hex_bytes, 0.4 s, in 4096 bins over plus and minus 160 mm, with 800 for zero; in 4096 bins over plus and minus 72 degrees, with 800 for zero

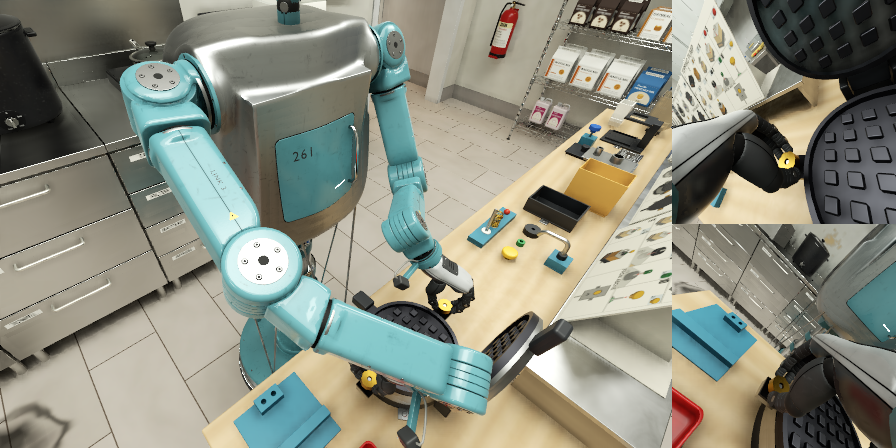R 80 605 259, -5 100 5, -67 -7 74, 22, tips 15 28 124, 21 64 125, 4 65 124. L 257 606 418, 7 100 -1, -98 7 17, 22, tips 15 -28 124, 21 -64 125, 4 -65 124. Base. Camera 1495, 3 67 74, 100 -4 0

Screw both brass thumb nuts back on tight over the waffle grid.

7FC80B7FD8027D7A5CEEC7FE8097F78008018047F87FF8038077FB7F67FA82AA42F287F18548428057CB8207F97EF805800800800
